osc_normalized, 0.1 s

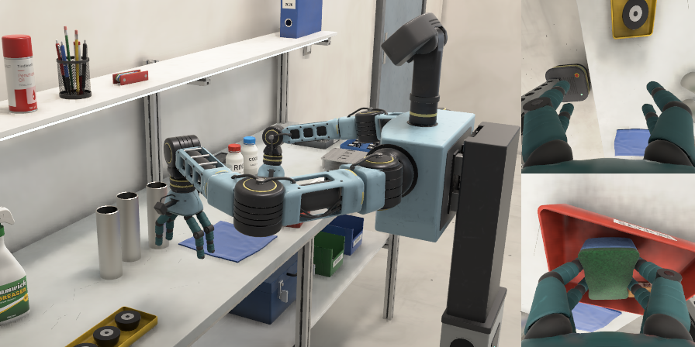R 593 -301 32, 0 18 -98, -90 -42 -7, 46, tips 18 -30 132, 19 32 132, -19 32 132, -19 -32 131. L 491 319 171, 0 0 -100, 100 -9 0, 103, tips 19 60 131, 19 -60 131, -19 -60 131, -19 60 131. Camera -334 1536 839, 44 -84 -32, -89 -46 1

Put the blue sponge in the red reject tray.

[0.000, 0.000, 0.000, 0.000, 0.000, 0.000, -0.12, 0.000, -0.028, -0.002, 0.000, 0.028, -0.002, 0.000, 0.028, 0.000, 0.000, -0.026, -0.002, 0.000, 0.000, 0.000, 0.000, 0.000, 0.000, -0.85, 0.000, 0.000, 0.000, 0.000, 0.000, 0.000, 0.000, 0.000, 0.000, 0.000, 0.000, 0.000]
